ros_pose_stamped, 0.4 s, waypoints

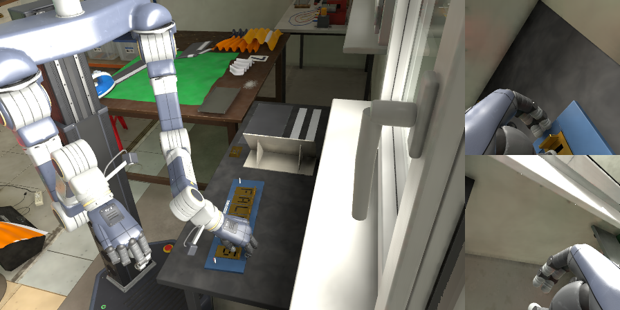R 439 -244 966, 4 -1 -100, 99 -14 4, 20, tips 15 29 124, 23 65 125, 7 65 125, -10 40 66, -22 39 60. L 482 38 745, -14 27 -95, -91 -41 2, 25, tips 14 -27 125, 24 -69 126, 6 -66 126, -10 -41 66, -21 -39 59. Base. Camera 954 -507 1579, -53 62 -57, 79 61 -7
right_pose: {position: {x: 0.4388, y: -0.2440, z: 0.9664}, orientation: {x: 0.755, y: 0.655, z: 0.014, w: 0.017}}
right_gripper: {position: 0.0203}
right_thumb: {thumb_x: 0.0152, thumb_y: 0.0293, thumb_z: 0.1239}
right_index: {index_x: 0.0234, index_y: 0.0645, index_z: 0.1253}
right_middle: {middle_x: 0.0066, middle_y: 0.0647, middle_z: 0.1250}
right_ring: {ring_x: -0.0097, ring_y: 0.0403, ring_z: 0.0658}
right_little: {little_x: -0.0217, little_y: 0.0387, little_z: 0.0597}
left_pose: {position: {x: 0.4817, y: 0.0378, z: 0.7452}, orientation: {x: -0.828, y: 0.539, z: 0.131, w: 0.076}}
left_gripper: {position: 0.0251}
left_thumb: {thumb_x: 0.0144, thumb_y: -0.0272, thumb_z: 0.1249}
left_index: {index_x: 0.0238, index_y: -0.0689, index_z: 0.1260}
left_middle: {middle_x: 0.0059, middle_y: -0.0657, middle_z: 0.1258}
left_ring: {ring_x: -0.0103, ring_y: -0.0407, ring_z: 0.0656}
left_little: {little_x: -0.0214, little_y: -0.0386, little_z: 0.0589}
base: {forward: 0.0000, left: 0.0000, turn_left: 0.000}

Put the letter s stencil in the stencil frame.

right_pose: {position: {x: 0.4391, y: -0.2442, z: 0.9661}, orientation: {x: 0.752, y: 0.659, z: 0.014, w: 0.017}}
right_gripper: {position: 0.0205}
right_thumb: {thumb_x: 0.0152, thumb_y: 0.0287, thumb_z: 0.1239}
right_index: {index_x: 0.0232, index_y: 0.0651, index_z: 0.1254}
right_ring: {ring_x: -0.0097, ring_y: 0.0404, ring_z: 0.0654}
right_little: {little_x: -0.0215, little_y: 0.0386, little_z: 0.0597}
left_pose: {position: {x: 0.4754, y: 0.0564, z: 0.7720}, orientation: {x: -0.799, y: 0.583, z: 0.126, w: 0.076}}
left_gripper: {position: 0.0222}
left_thumb: {thumb_x: 0.0144, thumb_y: -0.0271, thumb_z: 0.1251}
left_index: {index_x: 0.0240, index_y: -0.0628, index_z: 0.1250}
left_middle: {middle_x: 0.0058, middle_y: -0.0658, middle_z: 0.1258}
left_ring: {ring_x: -0.0103, ring_y: -0.0400, ring_z: 0.0658}
left_little: {little_x: -0.0210, little_y: -0.0387, little_z: 0.0589}
base: {forward: -0.0002, left: -0.0008, turn_left: 0.000}
